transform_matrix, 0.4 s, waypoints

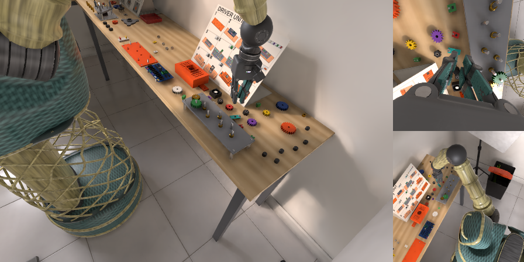R 607 -432 121, 1 -1 -100, -88 48 -1, 15. Base. Camera 128 -789 568, 42 50 -75, 81 -58 7
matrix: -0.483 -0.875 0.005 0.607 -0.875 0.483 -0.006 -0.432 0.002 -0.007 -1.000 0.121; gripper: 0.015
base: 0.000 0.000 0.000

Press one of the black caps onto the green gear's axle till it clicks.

matrix: -0.462 -0.887 -0.001 0.504 -0.887 0.462 -0.003 -0.363 0.003 -0.001 -1.000 0.142; gripper: 0.000
